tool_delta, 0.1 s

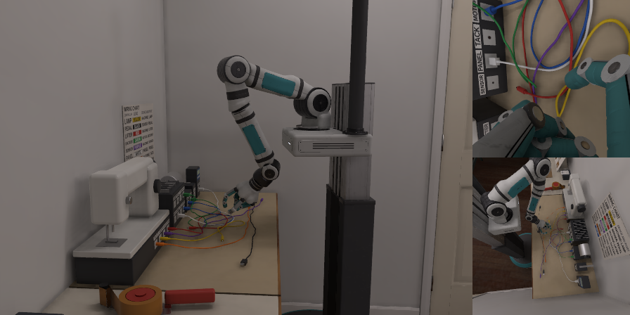R -20 476 1677, -61 72 33, 23 56 -79, 37, tips 0 26 111, 34 -11 140, -15 -17 78, -18 25 138, -27 -9 147. Base. Camera 561, 0 15 99, 100 0 0

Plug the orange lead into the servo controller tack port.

R510488501507512513501t500503496i500500500m501499502r500500500l500500500 B500500500
